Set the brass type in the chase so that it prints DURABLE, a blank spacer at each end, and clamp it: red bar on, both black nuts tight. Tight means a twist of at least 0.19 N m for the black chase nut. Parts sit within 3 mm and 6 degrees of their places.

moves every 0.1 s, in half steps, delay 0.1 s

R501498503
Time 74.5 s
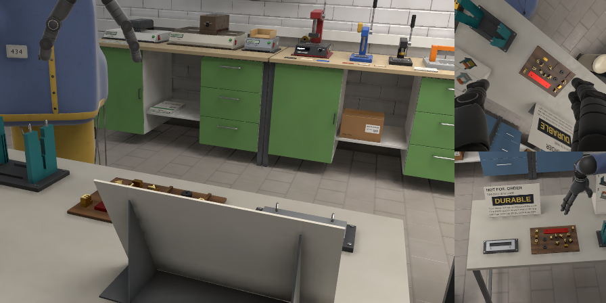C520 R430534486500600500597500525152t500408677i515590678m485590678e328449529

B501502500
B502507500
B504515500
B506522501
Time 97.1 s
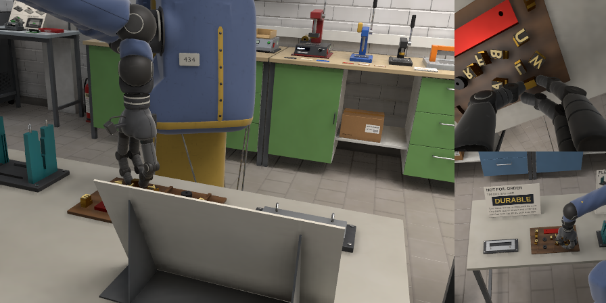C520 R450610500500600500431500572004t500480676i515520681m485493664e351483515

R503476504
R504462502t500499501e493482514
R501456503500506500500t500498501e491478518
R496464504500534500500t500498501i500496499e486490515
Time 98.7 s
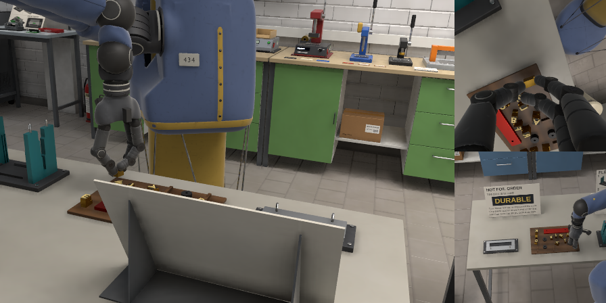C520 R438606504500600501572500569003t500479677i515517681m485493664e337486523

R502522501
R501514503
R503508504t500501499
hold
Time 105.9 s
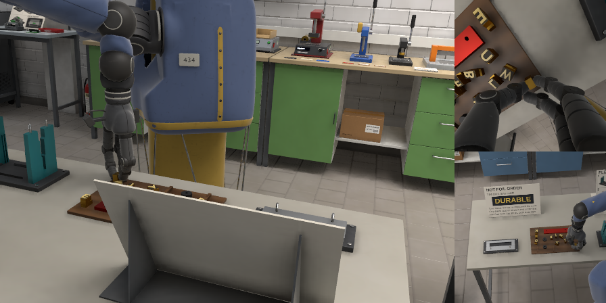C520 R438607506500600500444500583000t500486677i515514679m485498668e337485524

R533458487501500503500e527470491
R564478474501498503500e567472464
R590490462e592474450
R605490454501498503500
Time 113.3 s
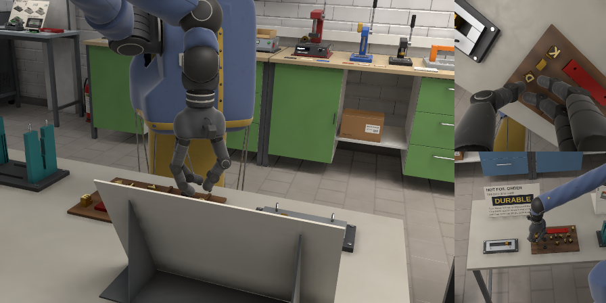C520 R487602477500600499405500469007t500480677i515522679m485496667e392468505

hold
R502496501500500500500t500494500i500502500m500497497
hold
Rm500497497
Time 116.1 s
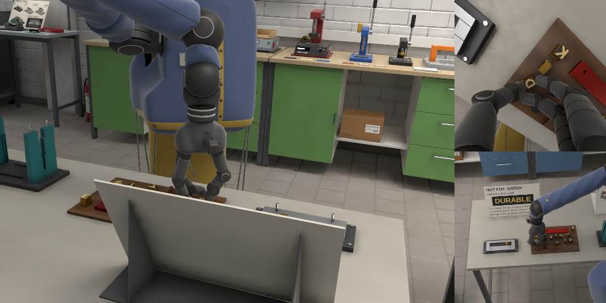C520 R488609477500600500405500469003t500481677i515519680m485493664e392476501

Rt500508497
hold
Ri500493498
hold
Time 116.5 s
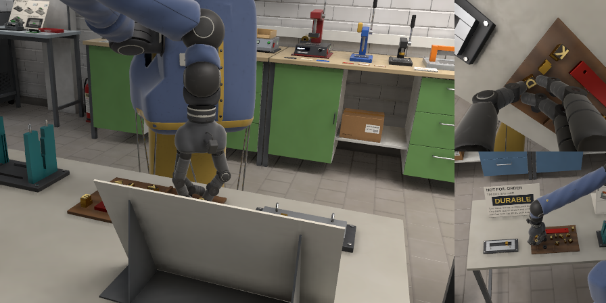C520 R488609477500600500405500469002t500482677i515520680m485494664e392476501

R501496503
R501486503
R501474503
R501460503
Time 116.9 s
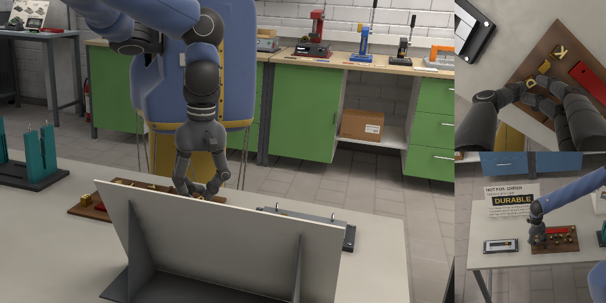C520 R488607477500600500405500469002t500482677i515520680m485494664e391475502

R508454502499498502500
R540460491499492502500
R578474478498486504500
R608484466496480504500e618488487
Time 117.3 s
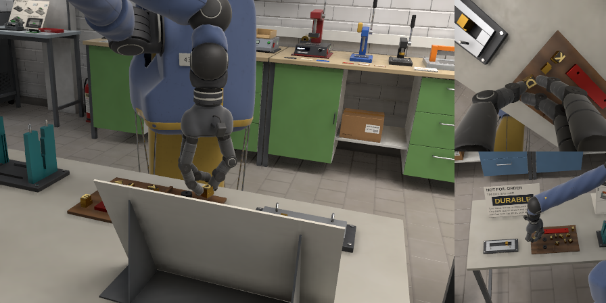C520 R496599474499600499407499464002t500482677i515520680m485494664e399471502

R630486459496474504500e636490491
R636490460495474502500e640502493
R631498460495474502500e637510498
R612504464495476502500
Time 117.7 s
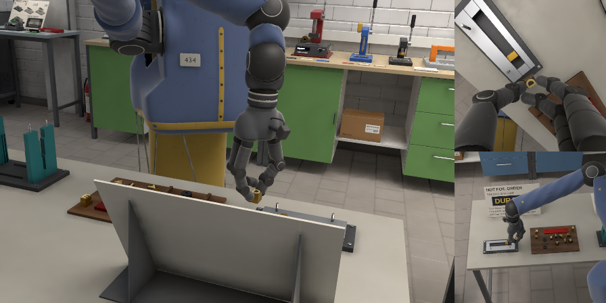C520 R524598465497600496416495447002t500482677i515520680m485494664e430470501

R592508472493482501500
R552504485494490499500
R517500497
hold
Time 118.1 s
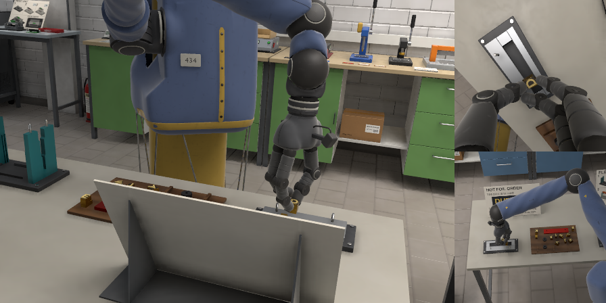C520 R537600461496600494421493439002t500482677i515520680m485494664e443472502

hold
R502504501499500502500
R504512500502498505500
R506520501502498510500
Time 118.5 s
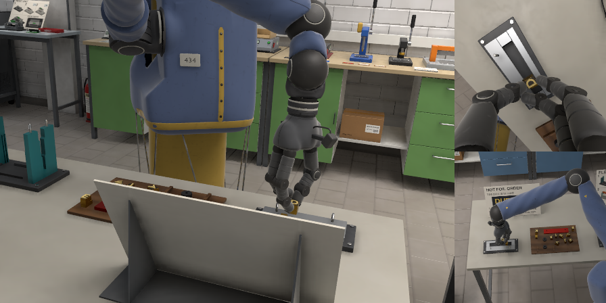C520 R537601461495600494421492439002t500482677i515520680m485494664e445473502

R506522501503500513500
R504518502
R501512503
R494504504
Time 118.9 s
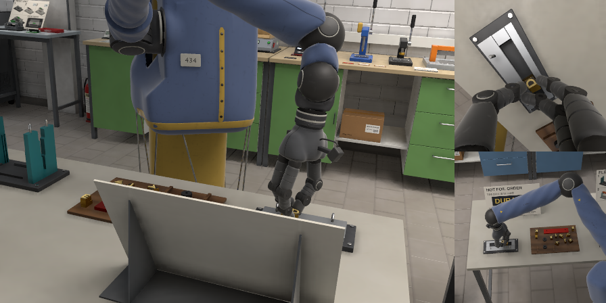C520 R537606460489599495422489439002t500482677i515520680m485494664e451475502

R490498506
R488496507
R488498507
R488498507
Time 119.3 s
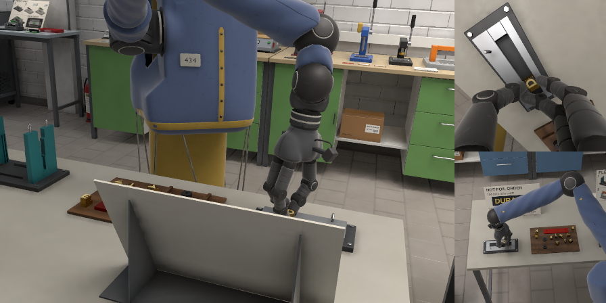C520 R535606461490599495422489439002t500482677i515520680m485494664e449475501

R488498507
R488496505
R488496505
R488496505
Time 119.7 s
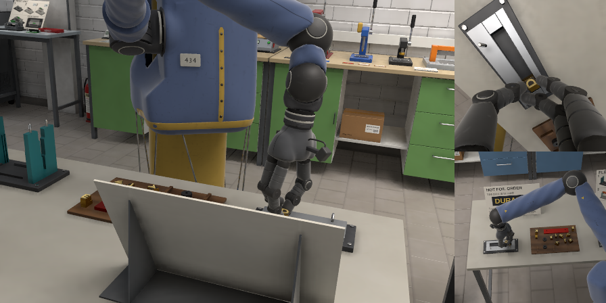C520 R532606462490599495422489439002t500482677i515520680m485494664e446474501

R490498506
R495500506
hold
R501500503
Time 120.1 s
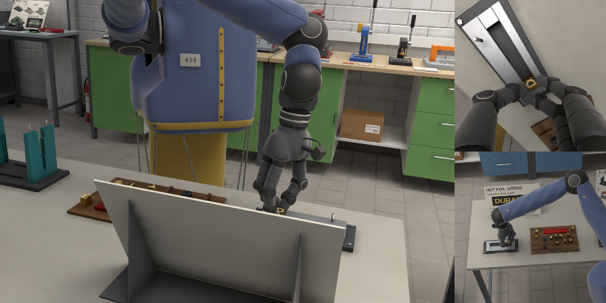C520 R530607463490599495422489439002t500482677i515520680m485494664e444474501

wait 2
Rt500495499i500503500
Rt500496498i500505500
Rt500496499
Rt500494500i500502500
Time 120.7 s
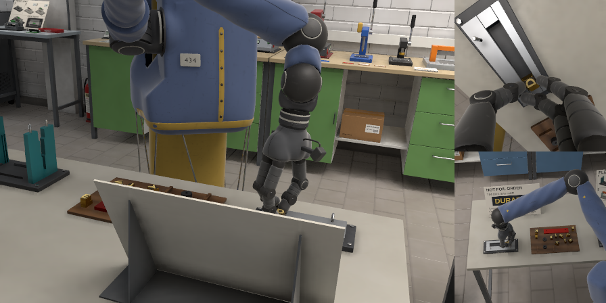C520 R530607463490599495422489439007t500479675i515523680m485493663e444474501

Rt500495501i500500499
Rt500497501i500501499
hold
R501498503i500501499
hold
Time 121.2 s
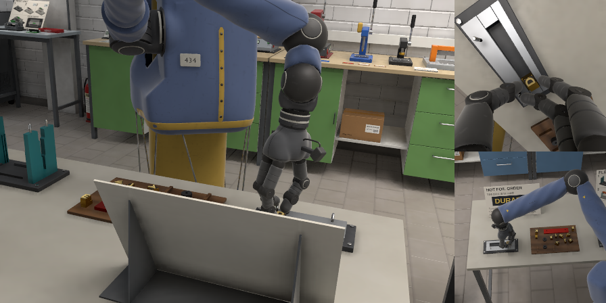C520 R530607463490599495422489439013t500474677i515524679m485493663e444474501

hold
R501484503
R501470503501500498500
R499468502505500489500
R493474501508506479500
R472480502506534483500
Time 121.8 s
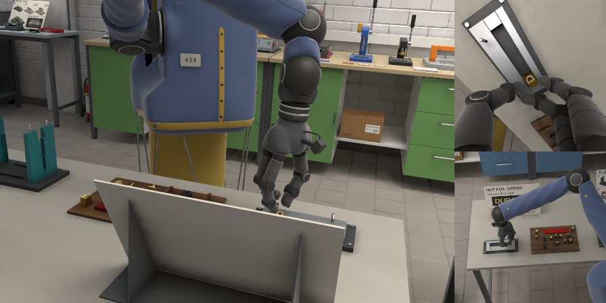C520 R530602463495600497421494439013t500474677i515524678m485493663e435473500

R451484505504564493500
R434488507501578498500e426516488
R420490509500582500500e417514492
R408494510500582500500
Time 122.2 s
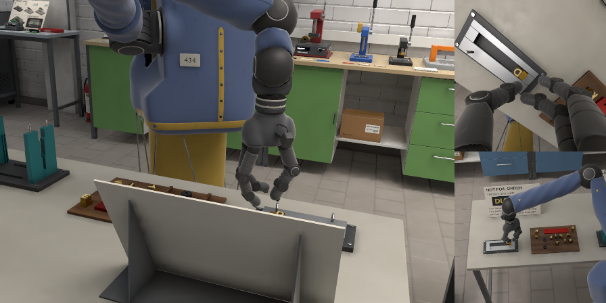C520 R518599464500600499402500482013t500474677i515524678m485493663e417475498

R403500510502582501500
R404506509502582501500
R413510508502582501500e420528500
R427514508501582503500e430528501
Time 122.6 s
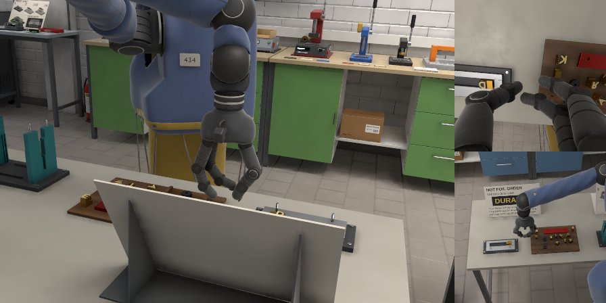C520 R498600465501600499409501542013t500474677i515524678m485493663e395481498

R443514507501576503500e446530500
R468510506502548501500e470522498
hold
R504496502499502502500
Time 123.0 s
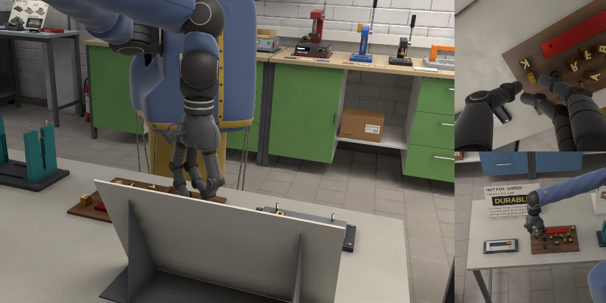C520 R487603466500600500437500577013t500474677i515524678m485493663e388485498

hold
R501496503
hold
hold
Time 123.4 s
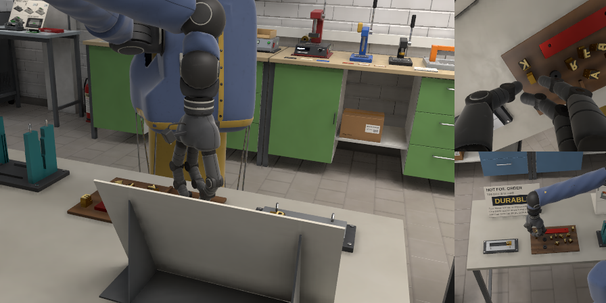C520 R487603466499600500437500578013t500474677i515524678m485493663e388484498

Rt500506500i500498500m500503503
hold
hold
Rm500501502
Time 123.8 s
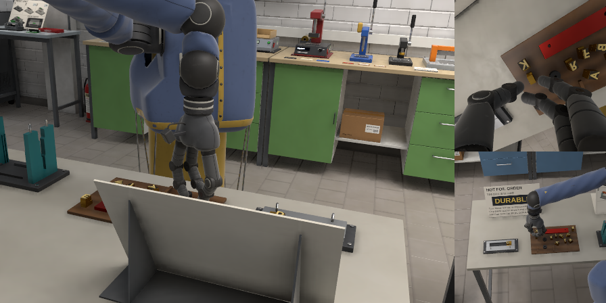C520 R487603466499600500437500577008t500479677i515523678m485495666e388484498

Rm500501501
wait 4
R501504503
R500512504
R500520504
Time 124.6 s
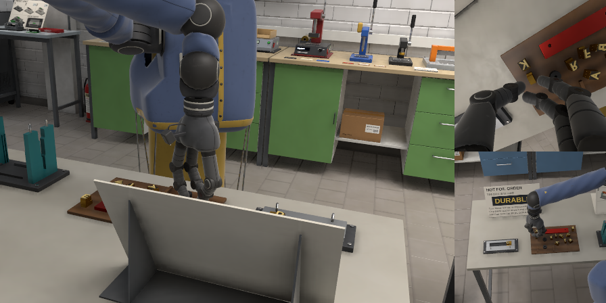C520 R487604466499600500437500577007t500480676i515523678m485496667e388485498

R501524503
R501526503
R501522503
R501512503
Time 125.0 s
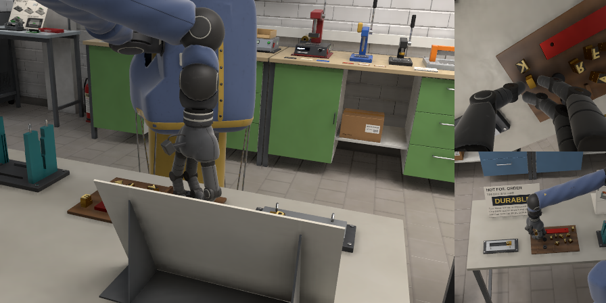C520 R487610466499600500437500577007t500480676i515523678m485496667e388489496

hold
hold
hold
Rt500505500i500496500
hold
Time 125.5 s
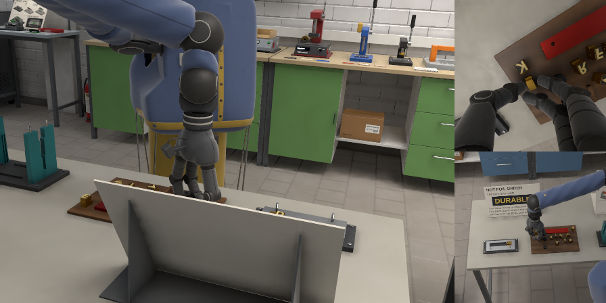C520 R487610466499600500437500577006t500481677i515522678m485496667e388489496

Rt500505500i500495500
Ri500495500
Ri500495500
Ri500494499
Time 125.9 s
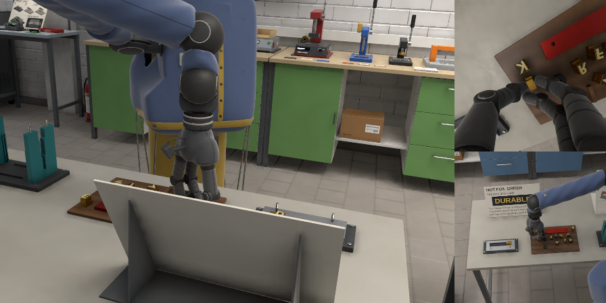C520 R487610466499600500437500577000t500484677i515516679m485497667e388489496

Ri500493498
Rt500503500i500493498
Rt500505499
Rt500507498
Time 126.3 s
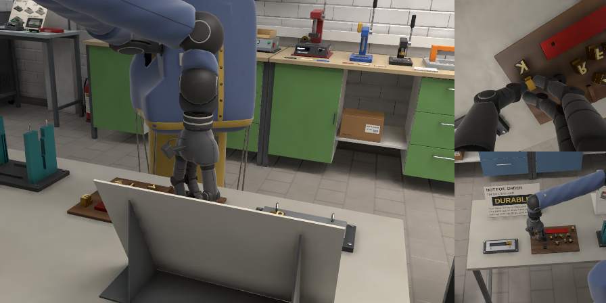C520 R487610466499600500437500577000t500484678i515514678m485497667e388489496

Rt500508497
Rt500508497
R501496503t500509496
R501486503
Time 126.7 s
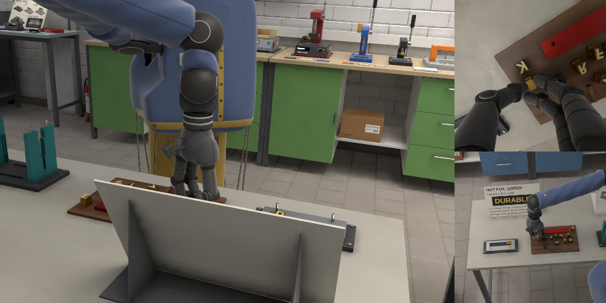C520 R487610466499600500437500577000t500486677i515514679m485498668e388489496

R501472503
R501456503
R505448503500508500500
R519462498502540501500e515490501
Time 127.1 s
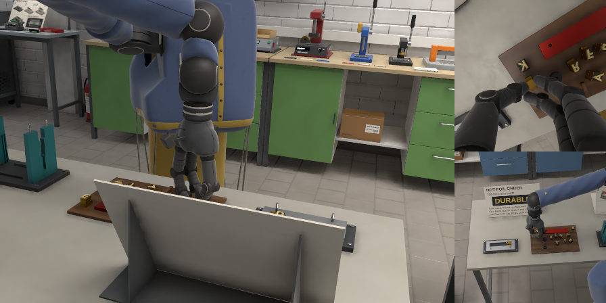C520 R487602466500600500438500579000t500486677i515515679m485498668e387485498

R534480494502572501500e534506490
R546490492504586502500e546518483
R555492489502588501500e554506486
R559492489501588503500e564492492
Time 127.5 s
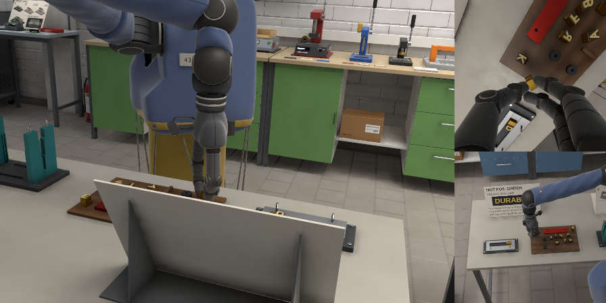C520 R496600464499600502493498600000t500486677i515515679m485498668e396486496

R565490490502588501500e563502489
R571492488500588500500e559522485
R572496484501588498500e561522485
R573498483503588499500e568504493
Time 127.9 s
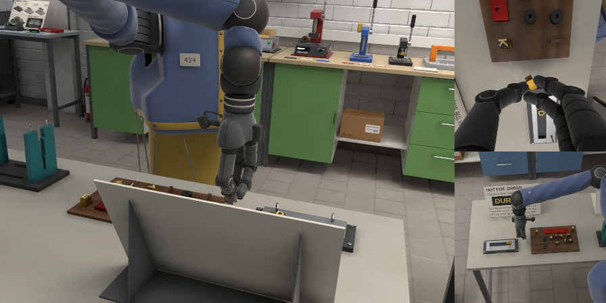C520 R511599461500600504556497583000t500486677i515515679m485498668e410487493

R577496484503588499500e568510493
R579496485501588498500e560532487
R577498484501590498500e556542485
R572500484501592498500e555542487
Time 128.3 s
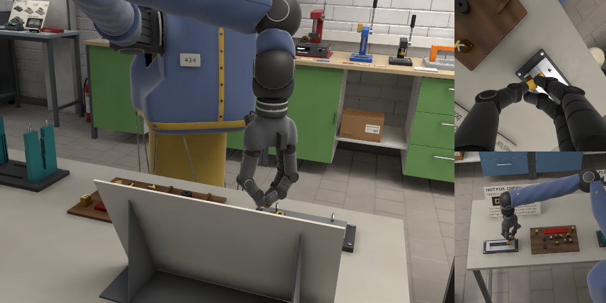C520 R528599457503600505595496530000t500486677i515515679m485498668e424491492

R571502486499594497500e552542490
R568504489499592497500e549542491
R561504490499590497500e544540493
R553504493499590497500e538538494
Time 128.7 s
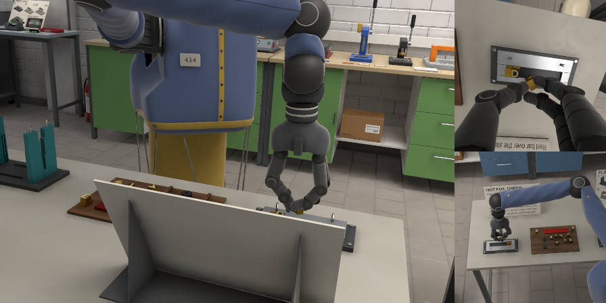C520 R542600453506600502592495461000t500486677i515515679m485498668e435499490

R546506494499592497500e531538495
R529504496499568497500e524528496
R513500500498530499500
hold
